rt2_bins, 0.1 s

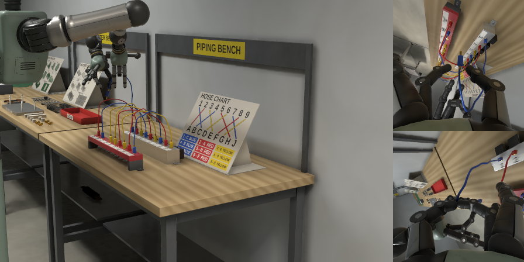R 543 32 343, 34 58 -74, -38 -63 -67, 0, tips 0 -11 129, 23 77 145, 0 4 130, -23 78 145. L 494 85 281, -6 -54 -84, 97 17 -18, 27, tips 0 23 145, 23 -103 129, 0 -22 146, -23 -103 129. Base. Camera -721 -2182 608, 60 77 -21, 79 -61 0

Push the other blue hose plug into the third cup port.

0 128 128 128 128 128 128 255 128 128 128 128 128 128 128 128 128 128 128 128 129 125 125 127 129 122 199 128 128 128 128 128 128 128 128 128 128 128 128 128 128 128
